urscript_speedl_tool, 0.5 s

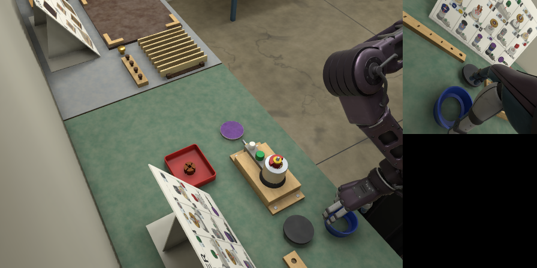R 362 792 380, 0 100 0, -97 0 -25, 81, tips 12 -11 103, 20 89 104, 5 89 106, -8 34 56, -18 33 50. Base. Camera 861, 0 78 63, 100 0 0

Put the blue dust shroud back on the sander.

speedl(in_tool([-0.001, -0.003, 0.023, 0.00, 0.00, 0.00]), a=5)
rq_move(0)
set_thumb([0.000, 0.000, 0.000])
set_index([0.000, 0.000, 0.000])
set_middle([0.000, 0.000, 0.000])
set_ring([0.000, 0.000, 0.000])
set_little([0.000, 0.000, 0.000])
set_base([0.000, 0.000, 0.000])
